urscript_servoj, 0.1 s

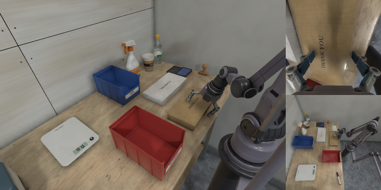R joints 46 -2 154 15 76 42, 233 -155 21, 35 -1 -94, -94 -1 -35, 106. Camera 61 436 552, 53 -59 -61, -77 -63 -6
servoj([0.8014, -0.0390, 2.6866, 0.2602, 1.3193, 0.7272])
rq_move(0)

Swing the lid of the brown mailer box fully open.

servoj([0.8017, -0.0316, 2.6952, 0.2607, 1.3190, 0.7270])
rq_move(87)
